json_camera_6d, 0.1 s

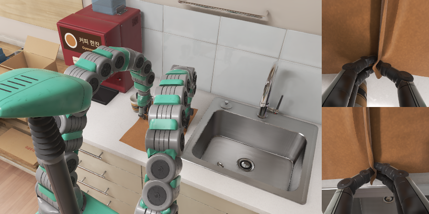R 104 102 1495, 0 77 64, 43 -58 69, 0, tips 0 -8 146, 12 3 147, -12 4 147. L -80 45 1563, 0 77 64, -43 58 -69, 0, tips 0 9 146, 12 -3 147, -12 -2 147. Camera 1950, 1 -78 -63
{"right": {"position": [0.104, 0.102, 1.495], "rotation": [-0.901, -0.281, 0.332, 0.435, -0.575, 0.693], "gripper": 0.000, "thumb": [0.000, -0.008, 0.146], "index": [0.012, 0.003, 0.147], "middle": [-0.012, 0.004, 0.147]}, "left": {"position": [-0.080, 0.045, 1.563], "rotation": [0.901, 0.276, -0.334, -0.434, 0.575, -0.694], "gripper": 0.000, "thumb": [0.000, 0.009, 0.146], "index": [0.012, -0.003, 0.147], "middle": [-0.012, -0.002, 0.147]}}

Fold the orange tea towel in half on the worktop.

{"right": {"position": [0.110, 0.086, 1.483], "rotation": [-0.901, -0.278, 0.335, 0.435, -0.572, 0.695], "gripper": 0.000, "thumb": [0.000, 0.015, 0.132], "index": [0.012, -0.015, 0.137], "middle": [-0.012, -0.014, 0.137]}, "left": {"position": [-0.076, 0.029, 1.551], "rotation": [0.901, 0.277, -0.334, -0.434, 0.572, -0.696], "gripper": 0.000, "thumb": [0.000, -0.016, 0.132], "index": [0.012, 0.015, 0.137], "middle": [-0.012, 0.016, 0.137]}}
